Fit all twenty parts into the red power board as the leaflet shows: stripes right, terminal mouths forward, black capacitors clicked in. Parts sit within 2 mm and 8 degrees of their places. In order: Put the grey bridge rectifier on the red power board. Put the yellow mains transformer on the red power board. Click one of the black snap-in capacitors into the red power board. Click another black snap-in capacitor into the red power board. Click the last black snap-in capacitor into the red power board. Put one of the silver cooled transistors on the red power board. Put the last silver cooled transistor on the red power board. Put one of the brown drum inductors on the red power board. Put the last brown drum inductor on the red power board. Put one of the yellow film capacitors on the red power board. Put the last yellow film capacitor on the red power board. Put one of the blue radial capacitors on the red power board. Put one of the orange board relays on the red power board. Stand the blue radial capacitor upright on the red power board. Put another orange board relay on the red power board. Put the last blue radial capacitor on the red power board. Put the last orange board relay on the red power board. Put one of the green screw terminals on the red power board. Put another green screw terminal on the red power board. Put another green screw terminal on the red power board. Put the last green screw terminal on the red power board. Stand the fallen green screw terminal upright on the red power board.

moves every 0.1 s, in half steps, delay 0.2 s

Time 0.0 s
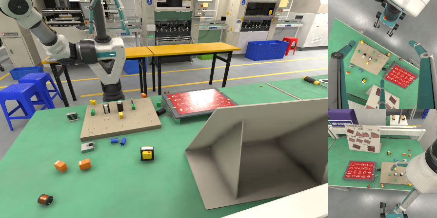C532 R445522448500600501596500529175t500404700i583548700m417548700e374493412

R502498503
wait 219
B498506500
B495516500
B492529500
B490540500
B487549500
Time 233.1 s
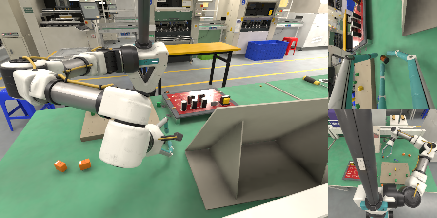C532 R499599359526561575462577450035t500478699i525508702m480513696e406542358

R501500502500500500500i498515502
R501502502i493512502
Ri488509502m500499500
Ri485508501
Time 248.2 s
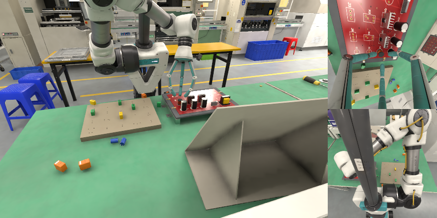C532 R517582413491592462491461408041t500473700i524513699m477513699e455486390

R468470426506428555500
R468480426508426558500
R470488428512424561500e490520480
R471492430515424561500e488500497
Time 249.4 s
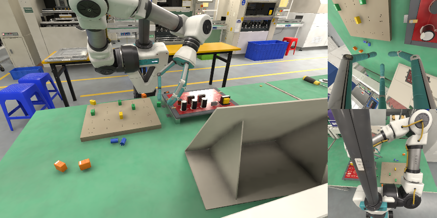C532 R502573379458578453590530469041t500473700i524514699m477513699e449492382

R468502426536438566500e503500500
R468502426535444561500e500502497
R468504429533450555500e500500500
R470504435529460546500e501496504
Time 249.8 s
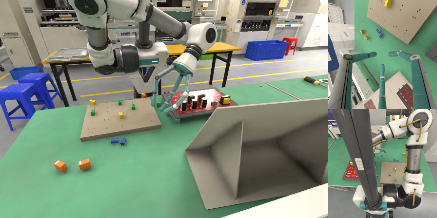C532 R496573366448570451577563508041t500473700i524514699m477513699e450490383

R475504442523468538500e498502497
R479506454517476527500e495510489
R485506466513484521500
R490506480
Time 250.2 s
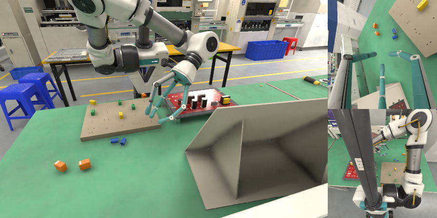C532 R491574356442564449554577534041t500473700i524514699m477513699e450490384

hold
hold
hold
hold
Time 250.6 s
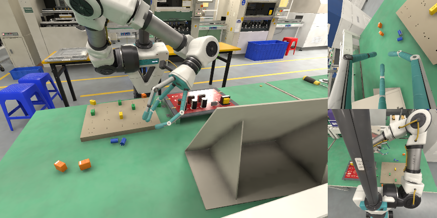C532 R489575352440562449547579540041t500473700i524514699m477513699e449491382

hold
B496502500
B488506500
B479511500
B472515500
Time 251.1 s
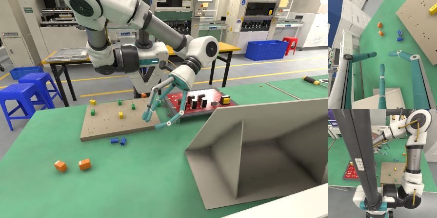C532 R489575353440562449547579540041t500473700i524514699m477513699e449491383

B464519500
B457523500
B451526500
B447528500
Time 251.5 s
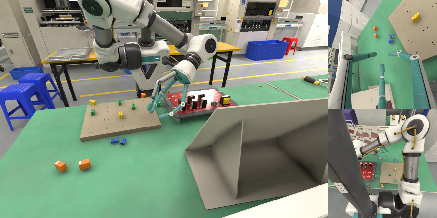C532 R492575367440562449547579540041t500473700i524514699m477513699e452491396

B443530500
B440531500
B438532500
B437532500
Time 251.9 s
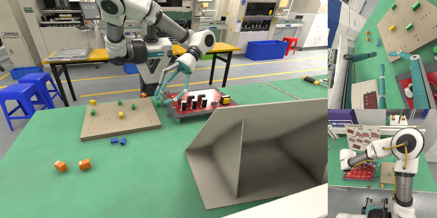C532 R497575394440562449547579540041t500473700i524514699m477513699e457491421

B438532500
B441531500
B444530500
B448527500
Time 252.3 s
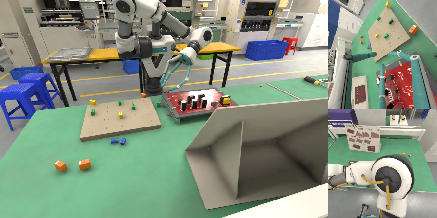C532 R502575423440561449547579540041t500473700i524514699m477513699e462491450

B454524500
B460521500
B467518500
B474514500
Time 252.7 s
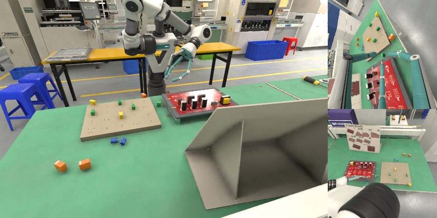C532 R507575447440561449547579540041t500473700i524514699m477513699e466491475

B483509500
B491504500
hold
hold
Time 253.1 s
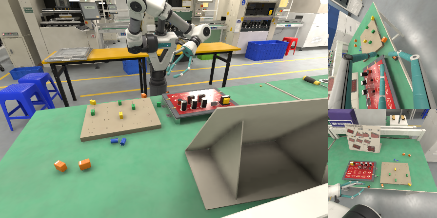C532 R509575458440561449547579540041t500473700i524514699m477513699e468491488

hold
hold
hold
hold
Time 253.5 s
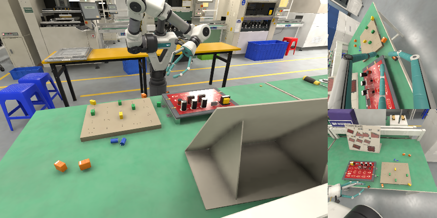C532 R509575458440562449547579540041t500473700i524514699m477513699e468491489

R502512503
R502530503
R502556503
R502574503
R502578503
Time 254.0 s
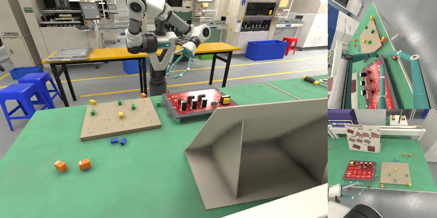C532 R509577458440562449547579540041t500473700i524514699m477513699e469492488

R502574503e525538477
R502560503e521532482
R502544503e515524487
R500526503e505516489
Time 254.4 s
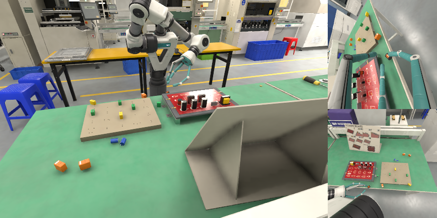C532 R509589458440561449547579540041t500473700i524514699m477513699e473498484

R501512502e502510493
hold
hold
hold
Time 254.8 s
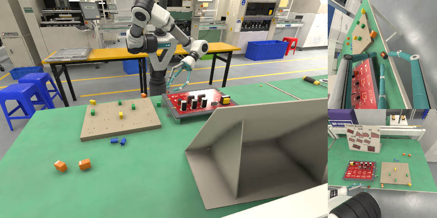C532 R509595458440562449547579540041t500473700i524514699m477513699e475501483

R492506496500498500500
R485512489
R478518484
R478520484
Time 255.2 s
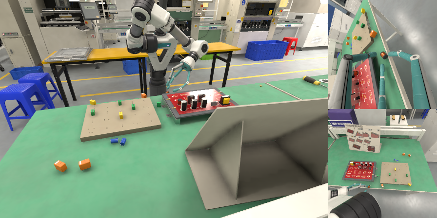C532 R508595458440562449547579540041t500473700i524514699m477513699e475501483

R482516486
R487512489
hold
hold
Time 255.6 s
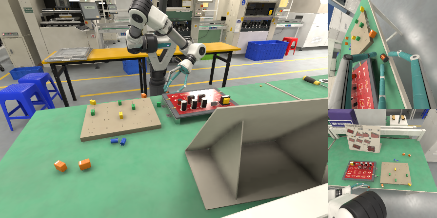C532 R505599455440562449547579540041t500473700i524514699m477513699e472502481

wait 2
Rt500505500i493496502m508496502
hold
Ri492495501m509495501
Ri489494499m511493499
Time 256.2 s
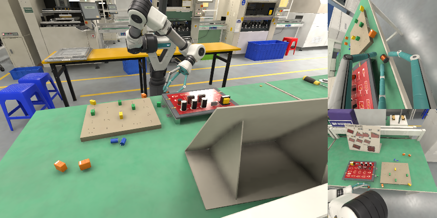C532 R504600454441562448547579540039t500474700i523513700m478513700e472503480

Ri489494499m510494499
Ri488494498m513493497
Ri486495497m514495497
hold
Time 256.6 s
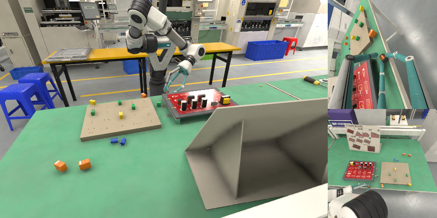C532 R504600454441562448547579540022t500478700i515507701m486506702e472503480

Ri486498497m512499497
hold
Rm513499496
hold
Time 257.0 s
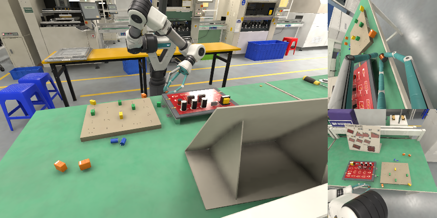C532 R504600454441562448547579540021t500478700i514505702m487503702e472503480

hold
R500478503
R500456503
R489430498497506492500
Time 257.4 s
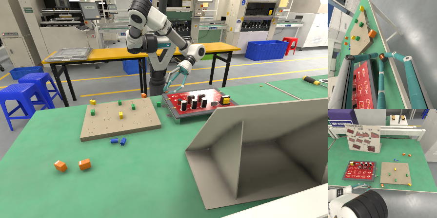C532 R504600454441562448547579540021t500478700i514505703m487503702e472503480

R475416489490516483500e435454520
R447426475482530469500
R424442464474542457500
R408462456468552449500
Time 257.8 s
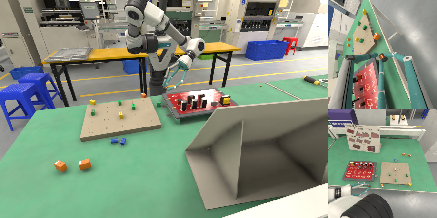C532 R503591454441563449550578538021t500478700i514505703m487503702e466498482

R403474455465560446500
R405482455466564443500
R408486459466568443500e354534497
R412490458467572442500e358544500
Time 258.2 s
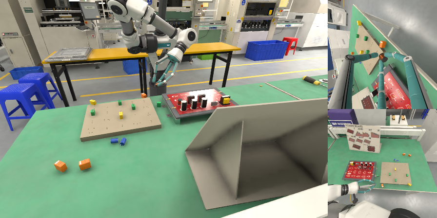C532 R490584447446570454576565510021t500478700i514505703m487503702e445494484

R413494459469574444500e364552503
R415494458470578445500e366566504
R416492460471580447500e377568508
R418494459475584449500e390560516
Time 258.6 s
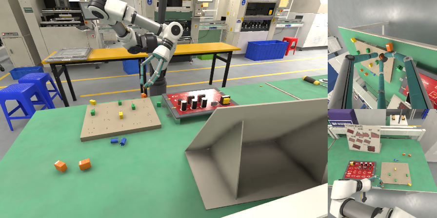C532 R476583440454579460588535468021t500478700i514505703m487503702e422499484

R419494460476584451500e399558522
R422494461479586451500e405568520
R422496461480588453500e414572518
R419496460483590456500e425560523
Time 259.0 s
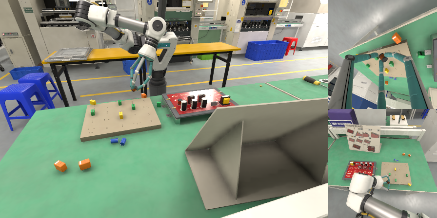C532 R463583433462587468569503428021t500478700i514505703m487503702e404508486

R419496460484592457500e437546526
R419494460488594459500
R418494459489594461500
R416494457493594463500
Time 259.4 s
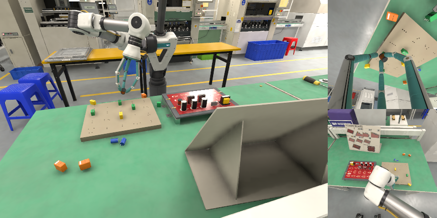C532 R450583427472593476524482405021t500478700i514505703m487503702e391518490

R415496458495594466500
R412496458498592470500e477524512
R409498457502592472500e483518510
R407500454503592473500e488516507
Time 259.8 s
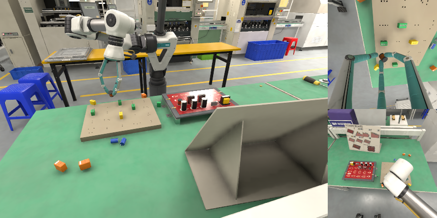C532 R438583420482597484469479407021t500478700i514505703m487503702e383523494

R404502454504590475500e494512499
R403504455505584479500
R405510455507576482500
R420524462506562488500
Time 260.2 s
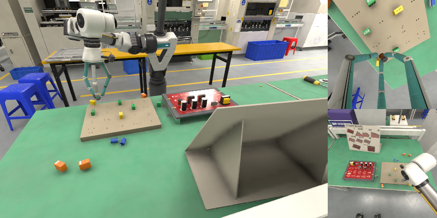C532 R423584412492599493425489435021t500478700i514505703m487503702e381526495

R440540472504546492500
R464548484502528496500
R484546495
R498534501
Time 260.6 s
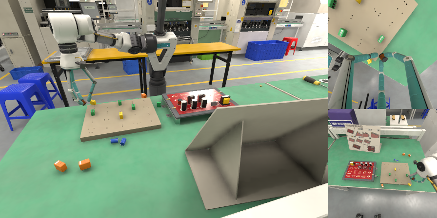C532 R410588406499600499405499467021t500478700i514505703m487503702e381528494

R509518506
R515504507
R518496507
R518492507
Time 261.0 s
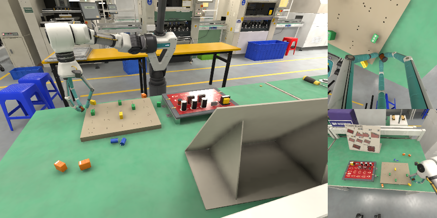C532 R408594405500600499404500473021t500478700i514505703m487503702e380531494

R518490507
R516492505
R515492507
R512494506502500499500e510492493
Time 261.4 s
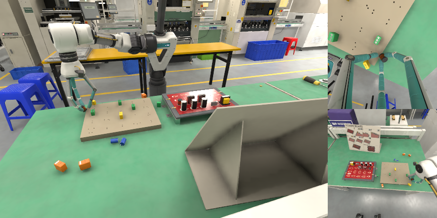C532 R410594406500600499404500473021t500478700i514506703m487503702e380531493

hold
hold
hold
hold
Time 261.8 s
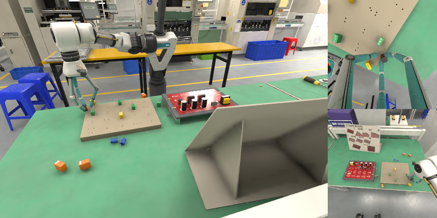C532 R412593406500600500404500473020t500478700i513506703m488504702e381530493

hold
hold
hold
hold
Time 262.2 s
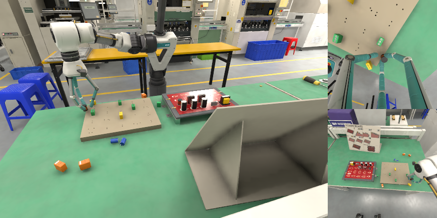C532 R412593406500600500404500473018t500478700i512506702m489504702e381529493

hold
Rt500509500
hold
hold
hold
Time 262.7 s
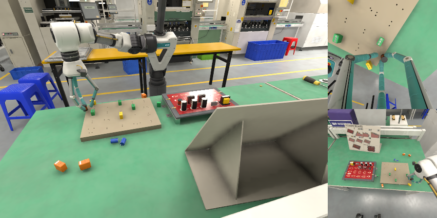C532 R412593406500600500404500473019t500480700i514506703m487504702e381529493

hold
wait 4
R494478502
R490456500
R494426499498496501500
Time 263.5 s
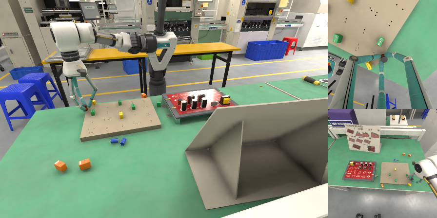C532 R412593406500600500404500473015t500487700i514506703m487504702e381529493

R513408501498490501500
R555410507498480501500e534462485
R598424512500470500500e543458481
R631444516499462498500e549462472
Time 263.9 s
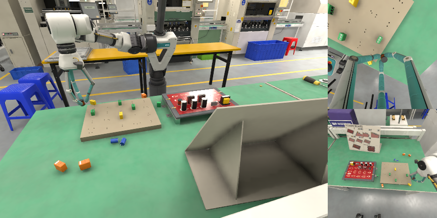C532 R411585406500600499404500471015t500487700i514506703m487503702e382527493

R646462520499458498500e549472469
R649478520497454500500e549478469
R650490519497450500500e554478468
R650494519496446498500
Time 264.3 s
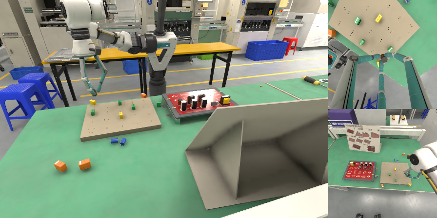C532 R429574407501600499411500454015t500487700i514506703m487503702e389520490

R647496519498444497500
R645498518498444497500
R645498518496442498500e567488463
R643498519496442498500e571486465
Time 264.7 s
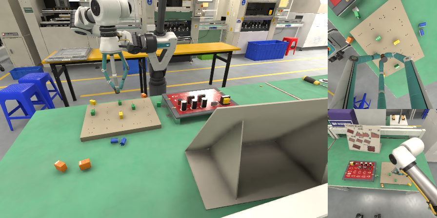C532 R453573410501600497428499431015t500487700i514506703m487503702e398516485

R643496519494440499500
R642498518494440499500
R642500518494440499500
R642496518494442499500e591494465
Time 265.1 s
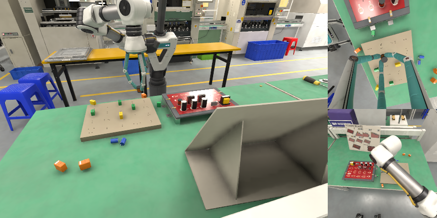C532 R476573413503600496454498411015t500487700i514506703m487503702e409513480

R643496519496442501500e593498471
R644496521496442501500e602500470
R646500520496444501500e606506472
R647500519494446499500e606506479
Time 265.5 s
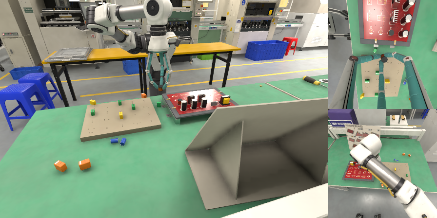C532 R499573415504600495485495401015t500487700i514506703m487503702e423512475

R649500520494448499500e616506482
R649504517494450499500
R649506517496454501500
R643512519496458501500
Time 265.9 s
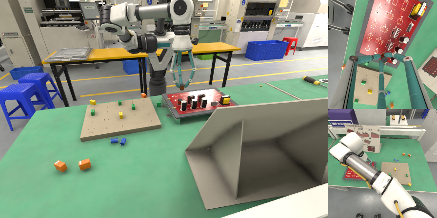C532 R522574418505600494516493402015t500487700i514506703m487503702e441512472

R632526518496464501500e614526501
R601544513496474501500
R568556512496482501500
R536556508
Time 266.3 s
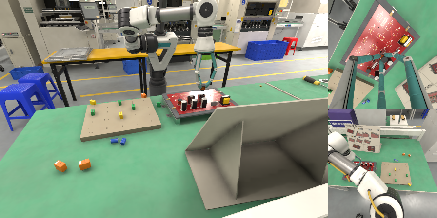C532 R546576421506600493540491409015t500487700i514506703m487503702e461515471

R515548504
R505530504499498498500
hold
hold
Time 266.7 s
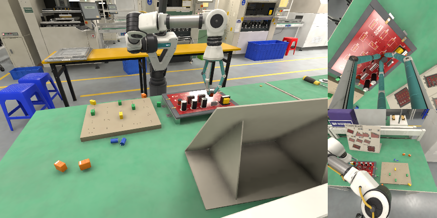C532 R554585422506600492547490412015t500487700i514506703m487503702e468519470

R502500503499500498500
hold
hold
R500498503
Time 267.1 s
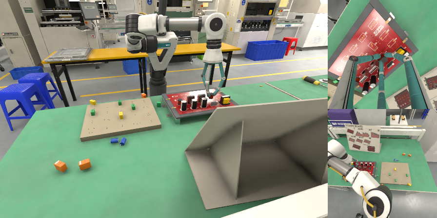C532 R554587422507599492547490412015t500487700i514506703m487503702e467520470

hold
R498498501503508500500
R499498498504520502500
R502500496510524503500
R504502495515518507500
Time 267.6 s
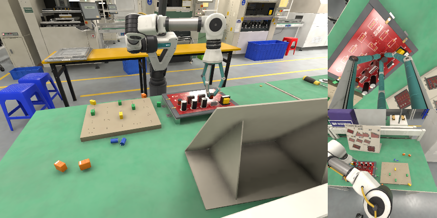C532 R554587422507599492546489412015t500487700i514506703m487503702e466520470

R504504495515508507500
R503504498511502505500
R501502502
hold
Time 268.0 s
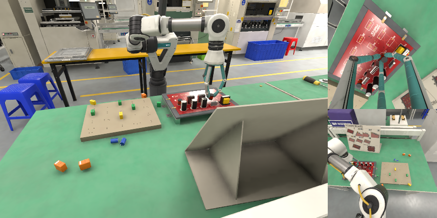C532 R554588421504600498537497407015t500487700i514506703m487503702e472522470

hold
hold
hold
hold
R500500503
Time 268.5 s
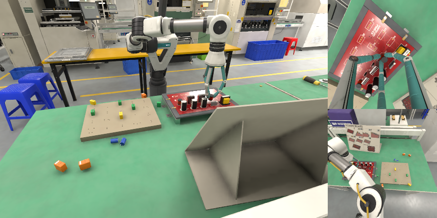C532 R554588421503600500537499407015t500487700i514506703m487503702e474523470

hold
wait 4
R501498504
R504498505500502503500
hold
